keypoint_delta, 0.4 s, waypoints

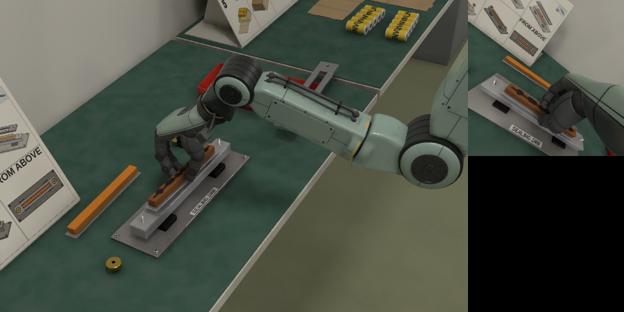R -130 820 1025, 0 100 0, -86 0 51, 14, tips 20 40 148, 30 73 150, 9 74 149, -13 52 68. Camera 1737, -2 61 79, 100 4 0

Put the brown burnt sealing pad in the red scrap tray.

R500490500487499508511499493t501512497i499492497m500496498r500500500
